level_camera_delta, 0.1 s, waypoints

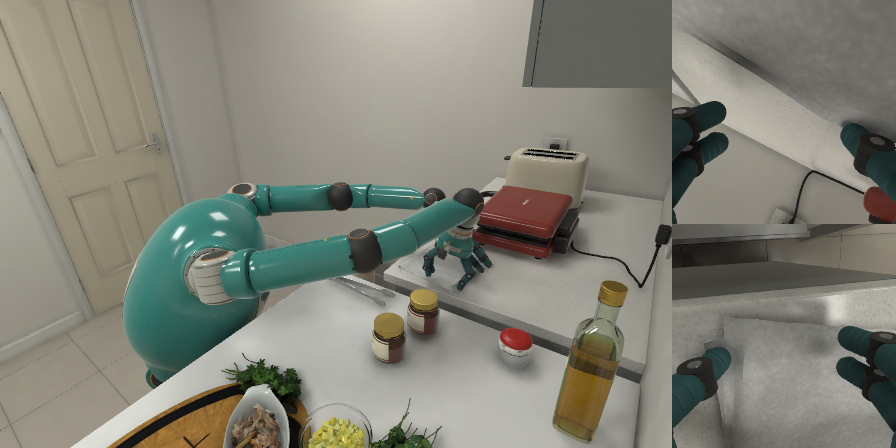R 260 589 867, -14 98 13, -76 -19 63, 71, tips 0 -45 145, 12 43 145, -12 44 146. L 384 581 915, 50 62 -60, 46 40 80, 76, tips 0 47 145, 12 -46 147, -12 -46 147. Camera 614, -3 43 90, 100 7 0

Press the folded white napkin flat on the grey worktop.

R500502500501500500500t500500499i500500500m500499499 L501502503500499499502t500502500i500500500m500500500
